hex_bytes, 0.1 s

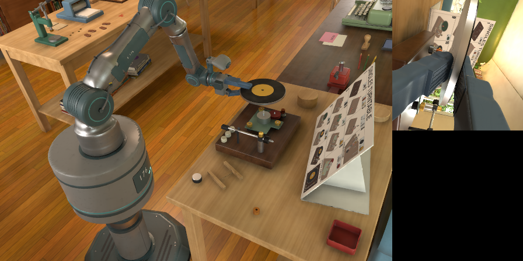R 130 773 1189, 85 -1 -53, 0 -100 1, 8. Base. Camera 876, -7 63 77, 99 10 0

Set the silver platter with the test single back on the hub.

72285B871800800800FFF800800800
